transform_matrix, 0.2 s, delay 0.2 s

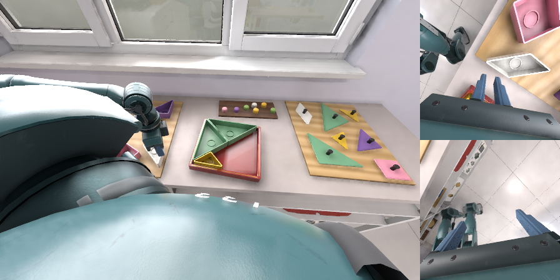R 287 -385 309, 0 0 -100, 0 -100 0, 110. L 218 383 98, 0 0 -100, 53 85 0, 18. Base. Head 40 50. Camera 88 50 525, 49 41 -77, 64 -77 0
right matrix: 1.000 0.000 0.000 0.287 0.000 -1.000 0.000 -0.385 0.000 0.000 -1.000 0.309; gripper: 0.110
left matrix: -0.848 0.530 0.002 0.218 0.530 0.848 0.000 0.383 -0.001 0.001 -1.000 0.098; gripper: 0.018
base: 0.000 0.000 0.000
head: 0.697 0.872

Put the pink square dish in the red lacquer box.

right matrix: 1.000 0.000 0.000 0.287 0.000 -1.000 0.000 -0.385 0.000 0.000 -1.000 0.310
left matrix: -0.964 0.267 0.003 0.191 0.267 0.964 0.000 0.415 -0.003 0.001 -1.000 0.099; gripper: 0.023
